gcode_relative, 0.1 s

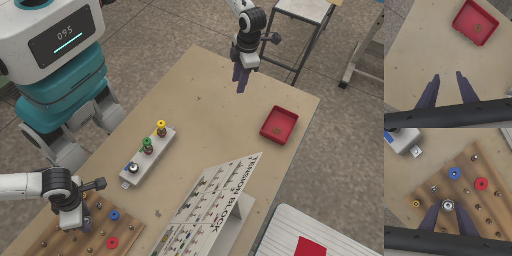R 412 -296 18, 0 0 -100, 75 -67 0, 41. L 534 338 130, 0 0 -100, 73 -68 0, 44. Base. Camera 801 -361 915, -30 48 -83, 82 58 3

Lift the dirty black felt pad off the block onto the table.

T1 G91 G1 X0.1 Y-0.1 Z6.9
